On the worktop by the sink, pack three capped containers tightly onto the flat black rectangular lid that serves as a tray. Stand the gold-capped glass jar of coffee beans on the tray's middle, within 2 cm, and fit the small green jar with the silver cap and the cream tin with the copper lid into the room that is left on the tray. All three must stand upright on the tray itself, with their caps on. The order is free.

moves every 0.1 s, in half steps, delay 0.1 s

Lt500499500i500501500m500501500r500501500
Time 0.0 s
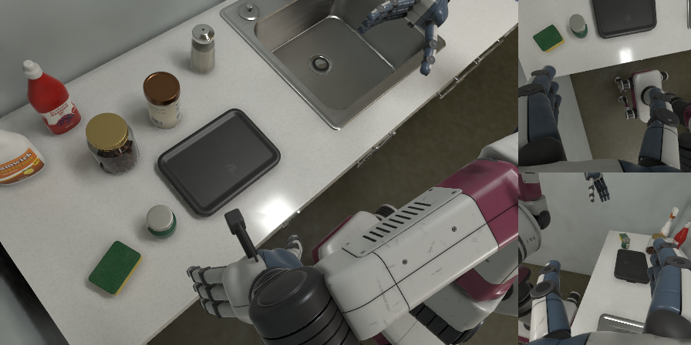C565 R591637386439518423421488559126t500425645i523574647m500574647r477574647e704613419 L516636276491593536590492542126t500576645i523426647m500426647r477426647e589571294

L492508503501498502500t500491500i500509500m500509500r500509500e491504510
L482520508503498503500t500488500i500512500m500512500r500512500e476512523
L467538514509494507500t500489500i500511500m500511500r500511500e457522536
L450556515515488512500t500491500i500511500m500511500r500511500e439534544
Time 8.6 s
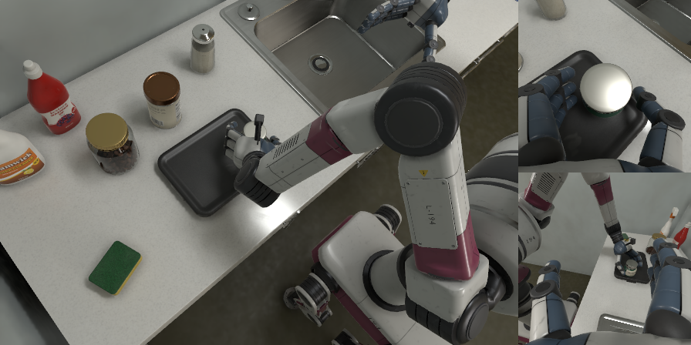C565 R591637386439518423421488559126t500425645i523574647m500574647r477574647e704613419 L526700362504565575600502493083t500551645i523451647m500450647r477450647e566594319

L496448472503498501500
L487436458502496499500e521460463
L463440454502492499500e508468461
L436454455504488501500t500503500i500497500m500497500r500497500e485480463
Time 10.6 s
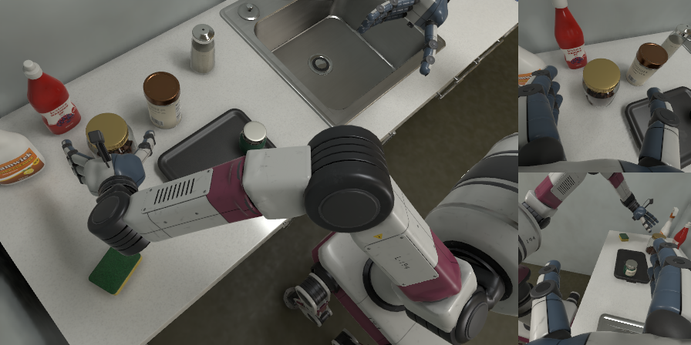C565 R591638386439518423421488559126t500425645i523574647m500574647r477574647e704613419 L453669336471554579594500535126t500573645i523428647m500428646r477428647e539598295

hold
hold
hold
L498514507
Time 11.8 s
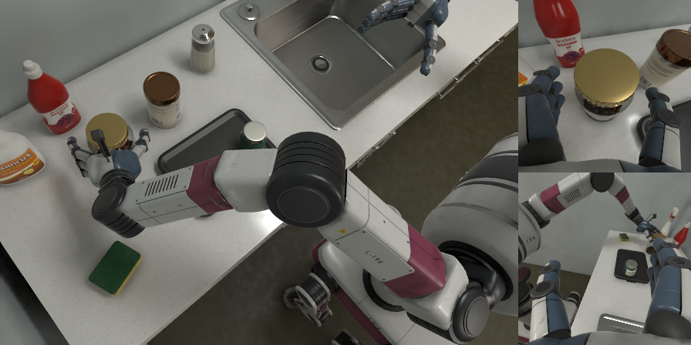C565 R591637386439518423421488559126t500425645i523574647m500574647r477574647e704613419 L449688347470554579594500535120t500570646i523433647m500432647r477432647e532611300

L493530517t500491499i500511500m500512500r500511500
L497516510t500492499i500511500m500512500r500511500
Lt500494499i500511500m500511500r500511500
Lt500494500i500504500m500505500r500509500
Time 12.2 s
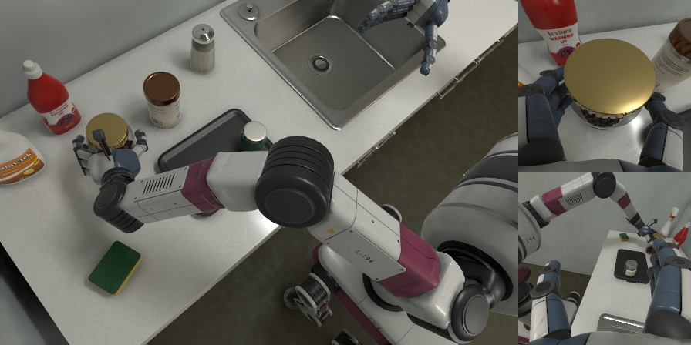C565 R591637386439518423421488559126t500425645i523574647m500574647r477574647e704613419 L447694350470554579594500535095t500560645i523445647m500447647r477445647e530617301

Lt500493500i500504500m500501500r500504500
Lt500494500i500503500m500499500r500503500
Lt500491501i500506500m500508500r500506500
Lt500477500i500513500m500516500r500514500
Lt500465497i500518499m500523499r500521499
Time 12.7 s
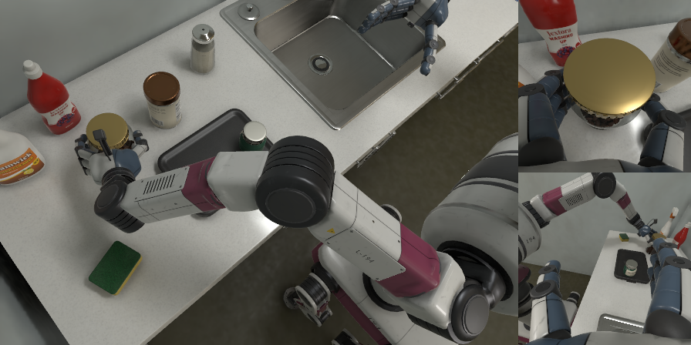C565 R591637386439518423421488559126t500425645i523574647m500574647r477574647e704613419 L447694350470554579594500535088t500556645i523452647m500450647r477451647e530617301

L500498500m500521499r500520499
L500490500t500462495i500520498m500525498r500523498
L500478500
L500458500500500500500t500464496e517478507
L502446499t500466496i500519498m500524498r500522498
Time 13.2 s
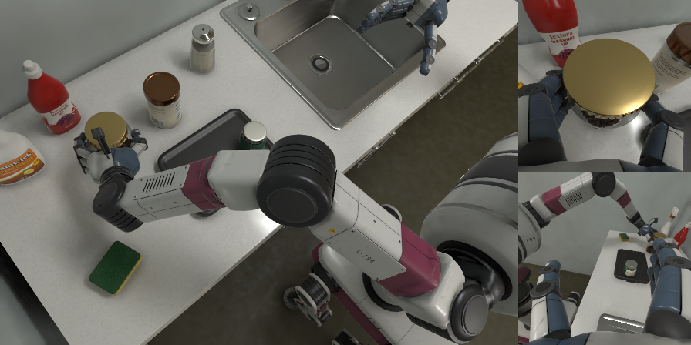C565 R591637386439518423421488559126t500425645i523574647m500574647r477574647e704613419 L447691350470554579593500536086t500554645i523453647m500450647r477451647e530615301

L502446499t500468497i500518498m500522498r500521498
L500456500t500470498i500517499m500521499r500520499
L500472500t500472499i500516499m500520499r500519499
Lt500473499i500515499r500518499
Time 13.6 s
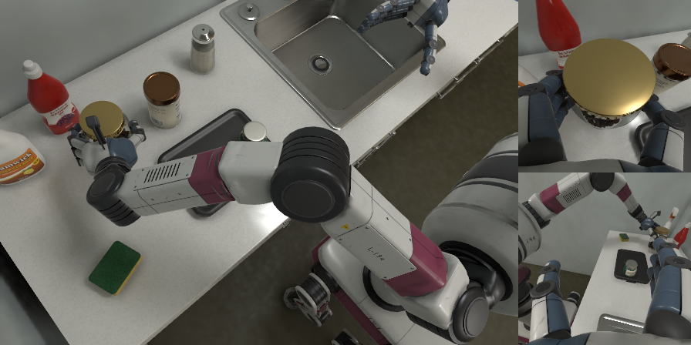C565 R591637386439518423421488559126t500425645i523574647m500574647r477574647e704613419 L447681350470554579593500536087t500554645i523453647m500450647r477451647e533610301

Lt500474499i500514499m500519499
Lt500475499r500517499
L502498499m500518499
L515496499500506500500
L534496501500512500500
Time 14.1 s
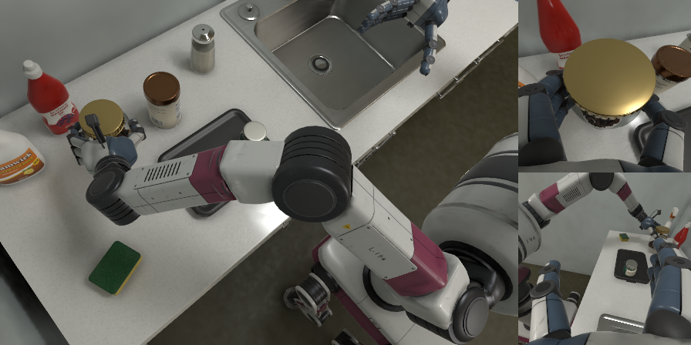C565 R591637386439518423421488559126t500425645i523574647m500574647r477574647e704613419 L448681350470554579594500535087t500555645i523453647m500450647r477451647e534609301

L558496503500520500500
L576498505500528500500
L587496506500532500500e521476505
L592496504499534498500
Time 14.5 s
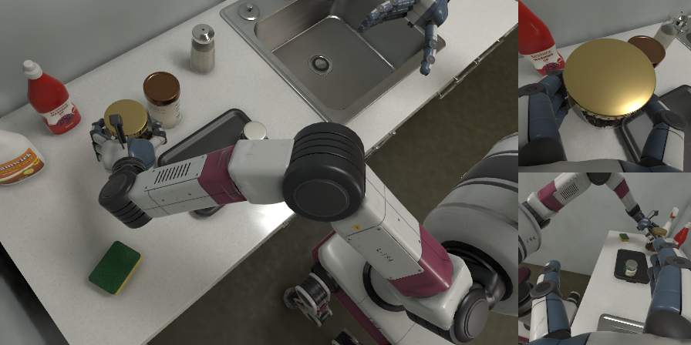C565 R591637386439518422421488559126t500425645i523574647m500574647r477574647e704613419 L461680351483554583598500520087t500555645i523453647m500450647r477451647e536605300

L596498503497536499500
L597498500500536500500
L597498500500536500500
L596498501499536498500e520484508
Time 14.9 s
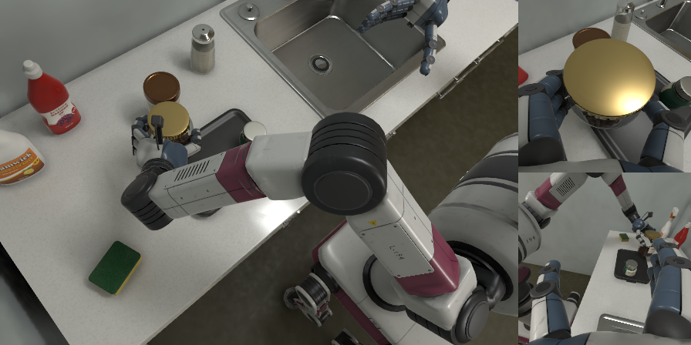C565 R591637386439518422420488559126t500425645i523574647m500574647r477574647e704613419 L482680352504554584600501495087t500555645i523453647m500450647r477451647e541600301

L587506501499536498500
L577512503499532498500
L556518504499524498500
L535518503500516500500
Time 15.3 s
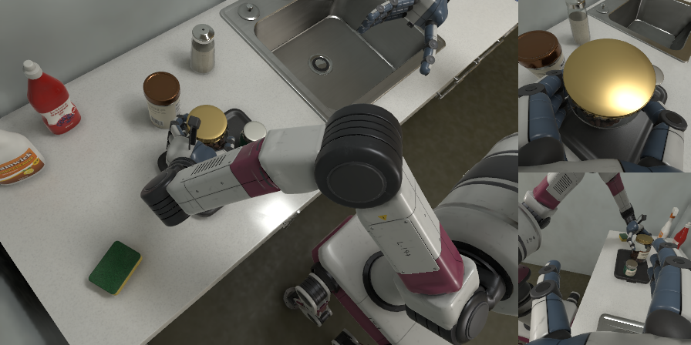C565 R591638386439518422420488559126t500425645i523574647m500574647r477574647e704613419 L499682352523555580596500472087t500555645i523453647m500450647r477451647e545597302

L515512501
L504504501
hold
hold
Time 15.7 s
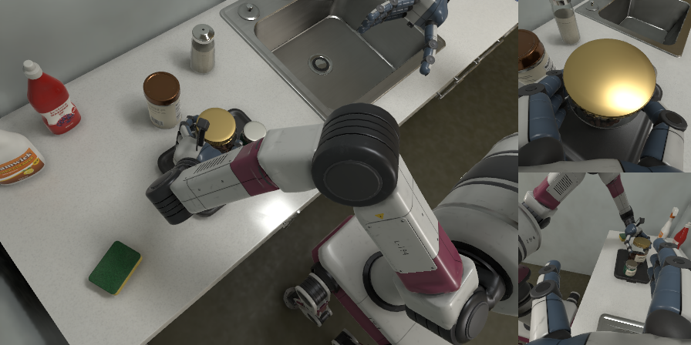C565 R591637386439518423421488559126t500425645i523574647m500574647r477574647e704613419 L503684353527555579594501467087t500555645i523453647m500450647r477451647e544598303

L504504501
L510512503
L514512504499500498500
L514510504e507504514
L512506504498500501500e508500510
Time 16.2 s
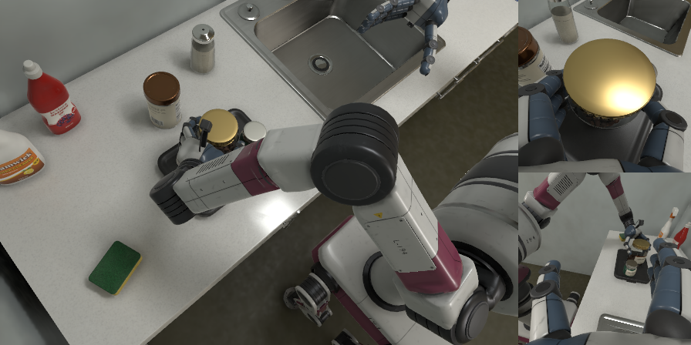C565 R591638386439518423421488559126t500425645i523574647m500574647r477574647e704613419 L504686353527554579594500467087t500555645i523453647m500450647r477451647e544598304

L510506505t500481500i500510499m500513499r500512499e504500505
L507502502t500494501i500503500m500505500r500504500e504500505
L502502499t500501500i500499500m500499500r500499500e500500500
Lt500502500i500498500m500498500r500498500e500500500
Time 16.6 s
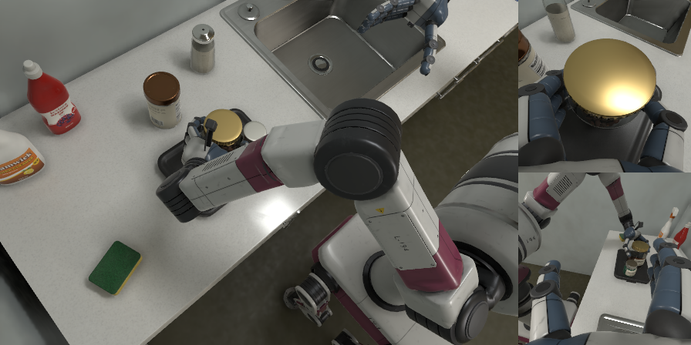C565 R591637386439518423421488559126t500425645i523574647m500574647r477574647e704613419 L506688354527555579594500467088t500555645i523452647m500450646r477451647e546598306

Lt500503500i500497500m500497500r500497500
Lt500503500i500496500m500496500r500496500
Lt500510500i500486500m500489500r500488500
Lt500511500i500485500m500487500r500486500
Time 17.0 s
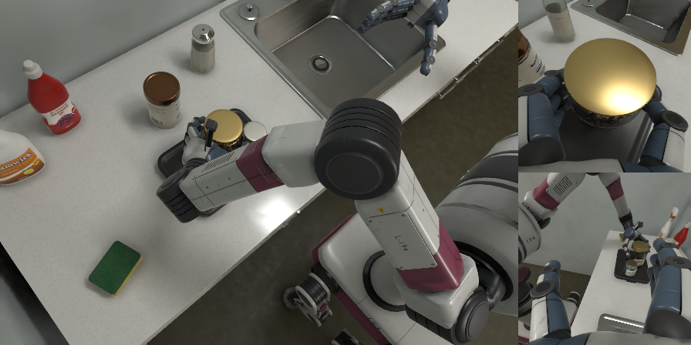C565 R591638386439518423421488559126t500425645i523574647m500574647r477574647e704613419 L506688354527555579594500467094t500559645i523449647m500447646r477448647e546598306

Lt500508500m500490500
hold
hold
hold
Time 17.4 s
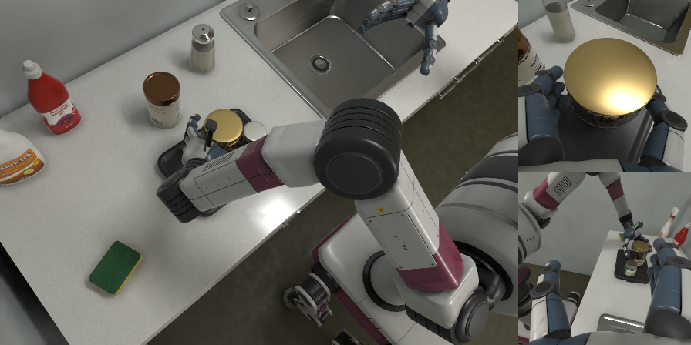C565 R591637386439518423421488559126t500425645i523574647m500574647r477574647e704613419 L506688354527555579594500467116t500568645i523435647m500434647r477435647e546598306

L498486494t500499500
L495468487
L492446482
L486432479500498500500e521468480
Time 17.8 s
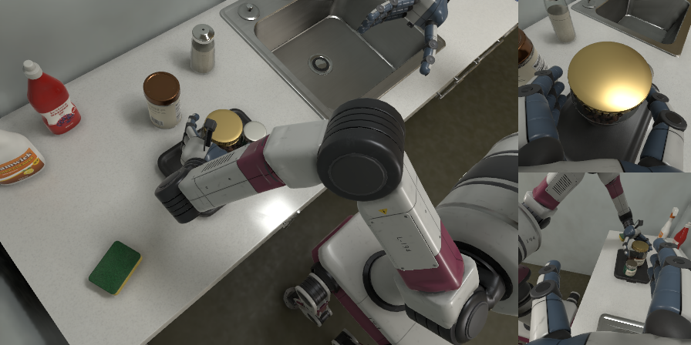C565 R591638386439518422421488559126t500425645i523574647m500574647r477574647e704613419 L506685353527555579595500467116t500568645i523435647m500434647r477434647e546597304

L476424479500496500500e521470480
L464424487500494500500i500499500e515476482
L441442508502486499500t500494502i500502501m500503501r500502501e501494491
L425466528502478499500t500498500i500501500m500502500r500502500
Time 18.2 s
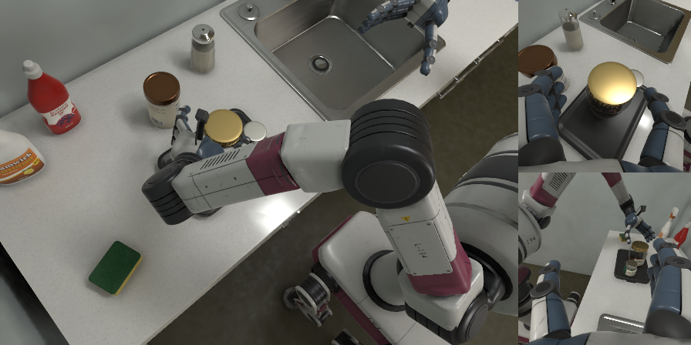C565 R591637386439518423421488559126t500425645i523574647m500574647r477574647e704613419 L501670349525555579595500470115t500567645i523435647m500434647r477434647e550590300

L418492543500474500500t500492502i500503501m500504501r500503501
L416504550500474500500t500485502i500507501m500507501r500507501
L424512550502474499500t500480502i500510502m500510502r500510502e476538523
L431516545503474501500t500502499i500499499m500500499r500499499e481536526
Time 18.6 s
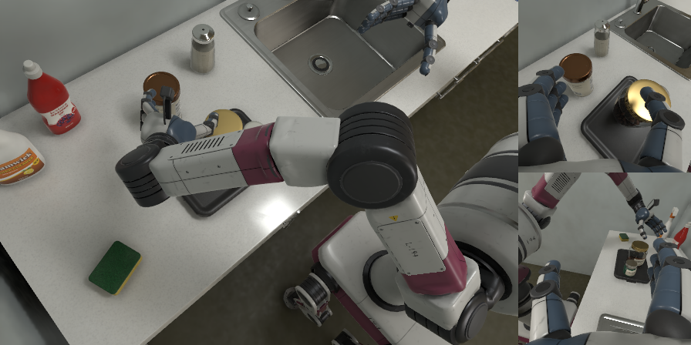C565 R591638386439518423421488559126t500425645i523574647m500574647r477574647e704613419 L484666357512555582599499486104t500560646i523438648m500438647r477437648e546595302

L451516536501480502500t500512498m500495499
L471514525501486502500
L488510513
L496506506
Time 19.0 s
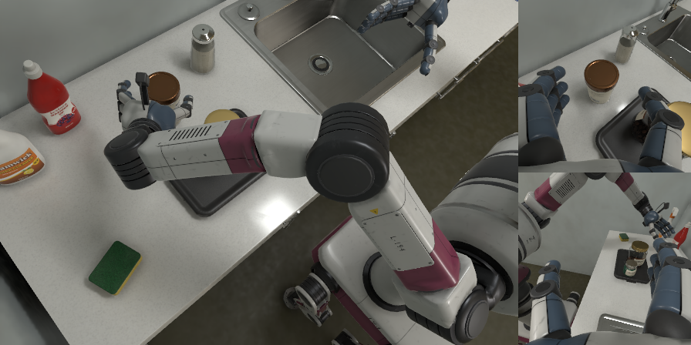C565 R591637386439518423421488559126t500425645i523574647m500574647r477574647e704613419 L473669365500555584600500500107t500562646i523438647m500438647r477438647e543601306

Lr500499500
L500500500i500499500
L501502502
L501514508
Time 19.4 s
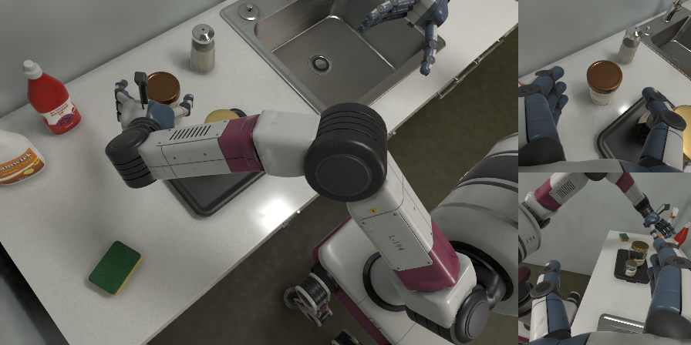C565 R591637386439518423421488559126t500425645i523574647m500574647r477574647e704613419 L472669365499555584600500501111t500565645i523437647m500437647r477436647e543602306

L500528517
L498544526
L499556534
L500560536e488542525
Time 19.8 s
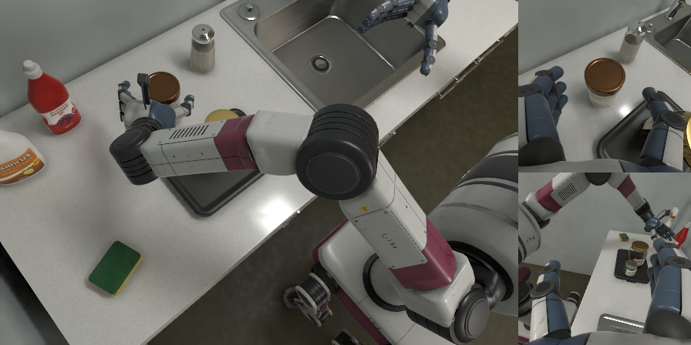C565 R591637386439518423421488559126t500425645i523574647m500574647r477574647e704613419 L472676370499555584600500501111t500566645i523436647m500437647r477436647e541605308

L499560534t500495500i500503500m500503500r500504500
L499556534i500504500m500504500
L500550530t500491500i500508500m500508500r500508500
L500540523t500490500i500511500m500511500r500512500
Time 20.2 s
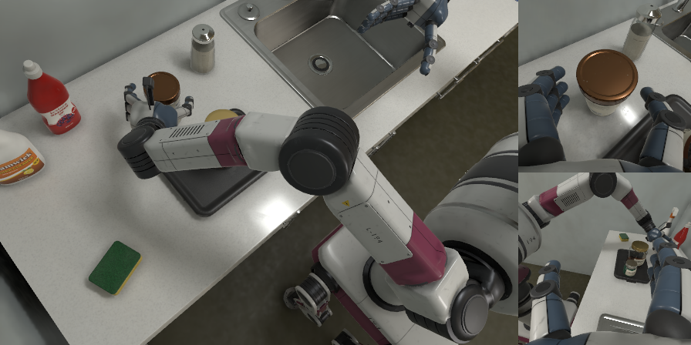C565 R591637386439518423421488559126t500425645i523574647m500574647r477574647e704613419 L472689377499555584600500501104t500562645i523439647m500440647r477439647e538614312

L500532517500498500500i500511500m500511500r500512500
L501518510t500494500i500511500m500511500r500511500
Lt500495500i500511500m500511500r500511500
L500498500t500494500i500504500m500504500r500505500
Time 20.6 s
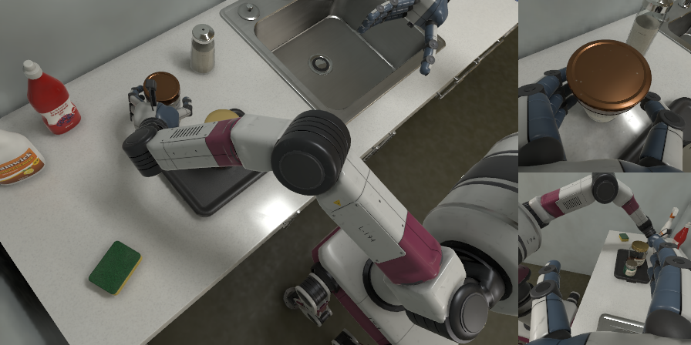C565 R591637386439518423421488559126t500425645i523574647m500574647r477574647e704613419 L472694380499555584600500502083t500554645i523452647m500452647r477453647e537619314

Lt500492500i500505500m500504500r500505500
Lt500491500i500504500m500500499
Lt500499500i500503500m500503500r500503500
Lt500488499i500508499m500509499r500509499
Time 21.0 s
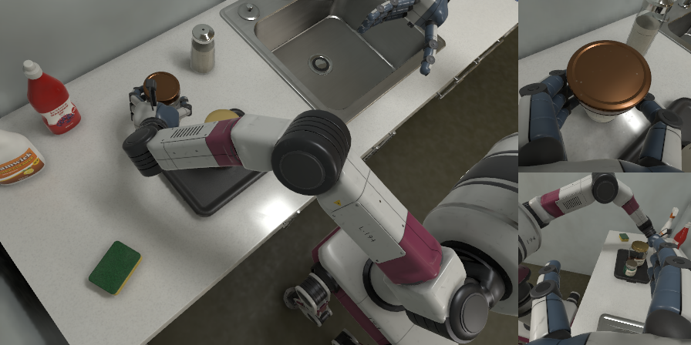C565 R591637386439518423421488559126t500425645i523574647m500574647r477574647e704613419 L472694380499555584600500502074t500548645i523458647m500456647r477458647e537619314

Lt500475496i500514498m500516498r500516498
L500498500t500466493i500518497m500519497r500519497
L500490500t500468494i500516498m500517498r500517498
L500478500t500468493i500518497m500520497r500520497
L500460500t500472495i500516498m500519498r500518498e513480502
L502448499t500475496i500514498m500517498r500517498
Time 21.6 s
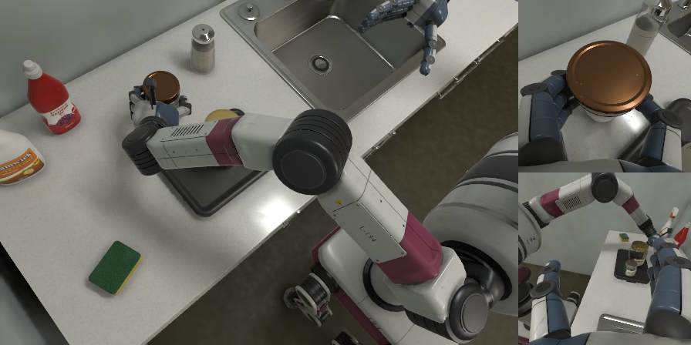C565 R591637386439518423421488559126t500425645i523574647m500574647r477574647e704613419 L472692380499555584600500502070t500546645i523460646m500458646r477460646e537618314

L502446499t500477497i500513499m500515499r500515499
L499456498t500478497i500512499m500514499r500514498
L500474500t500479498i500511499r500513499
Lt500480498m500513499
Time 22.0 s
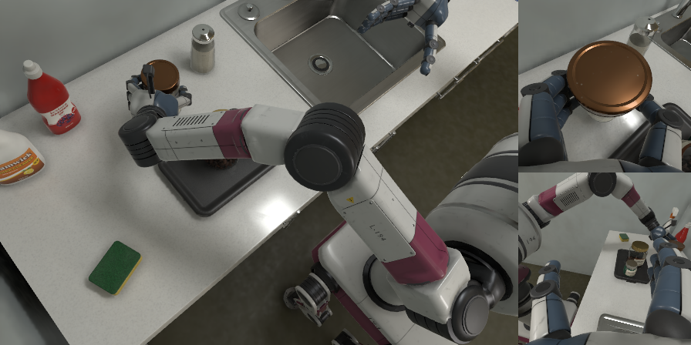C565 R591637386439518423421488559126t500425645i523574647m500574647r477574647e704613419 L472682380499555584600500502070t500547645i523460646m500459646r477460647e540612313

hold
hold
L500496481500502500500r500513498
L501494460500504500500
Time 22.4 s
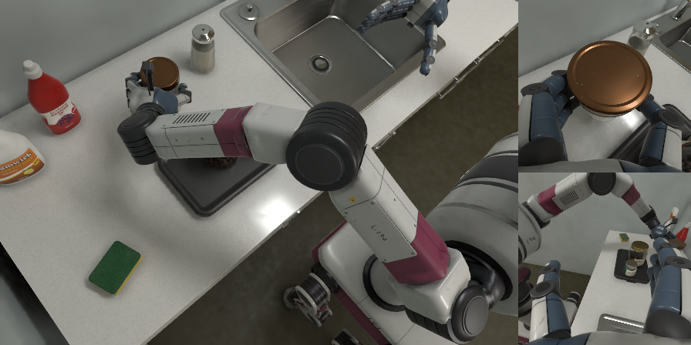C565 R591637386439518423421488559126t500425645i523574647m500574647r477574647e704613419 L472681380499555584600500501070t500547645i523461646m500459647r477460647e541612313

L496488434498506501500
L490486417498506501500e491480467
L485486403497506499500e484484461
L488486398497506499500e482482453
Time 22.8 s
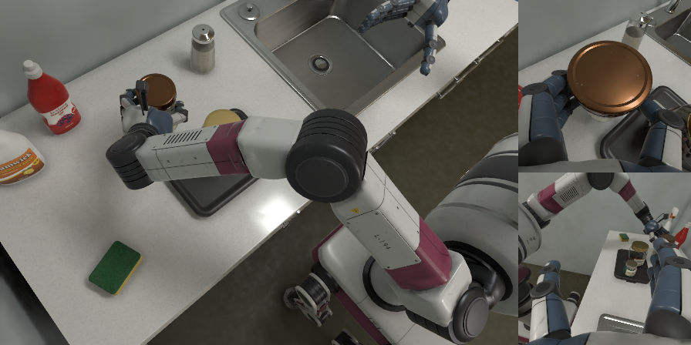C565 R591637386439518422421488559126t500425645i523574647m500574647r477574647e704613419 L471679365502556583600500498070t500547645i523461646m500459647r477460647e539608308

L504490397e491474456
L525496400500504500500e503466461
L551506415e515460469
L571514431e526456478
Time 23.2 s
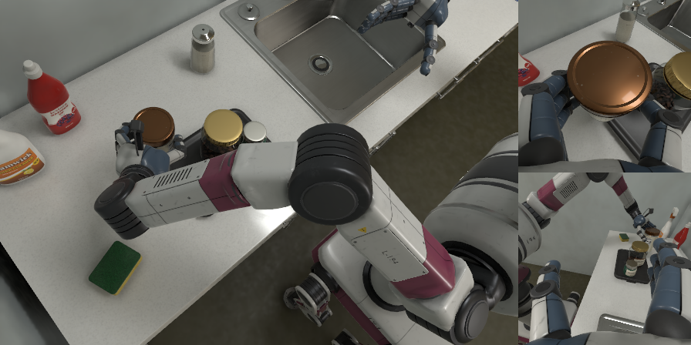C565 R591637386439518422421488559126t500425645i523574647m500574647r477574647e704613419 L473678344504556583600500495070t500547645i523461646m500459647r477460647e537603299

L583520446497502499500
L581520459
L563518474497504499500
L541518484
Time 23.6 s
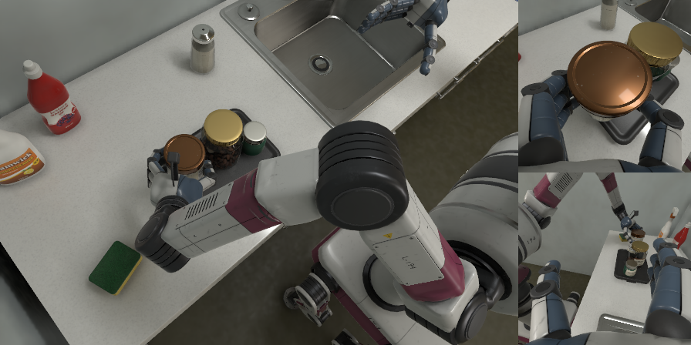C565 R591637386439518422420488559126t500425645i523574647m500574647r477574647e704613419 L489682334504557582600500495070t500547645i523461646m500459647r477461647e543594295

L519512493497504499500
hold
L502498499500502500500
hold
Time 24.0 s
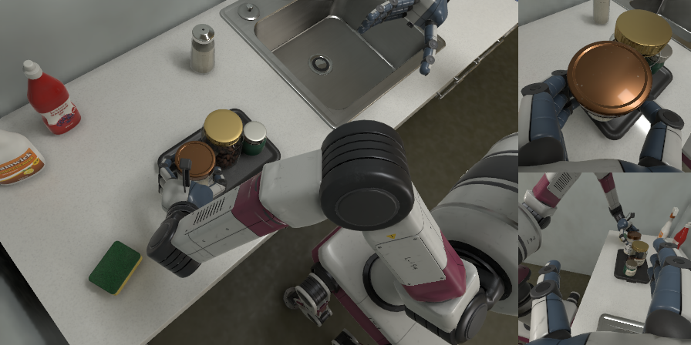C565 R591638386439518422421488559126t500425645i523574647m500574647r477574647e704613419 L493684332506558582600500493070t500547645i523461646m500459647r477461647e544593294

hold
L503508508
L506516513502500499500e496510512
L506518511
